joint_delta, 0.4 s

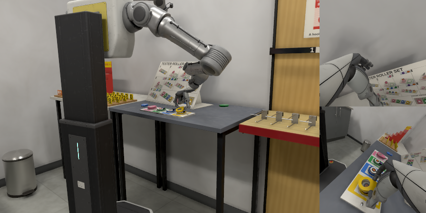R joints 2 59 -33 124 75 -58 -40, 376 -270 889, -10 2 -99, 19 98 0, 18, tips 16 27 122, 17 73 123, 7 49 68, -12 47 61. L joints 114 37 -89 78 -95 72 -112, 675 -41 1347, 0 0 -100, -100 0 0, 104, tips 9 10 133, 25 -112 135, 7 -113 135, -11 -113 131. Torso joints 892. Base. Camera -950 -919 1196, 84 51 -19, 51 -86 -3

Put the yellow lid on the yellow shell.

R501494495490499502493485t500503499i501496499m500499502r501499502 B500500500
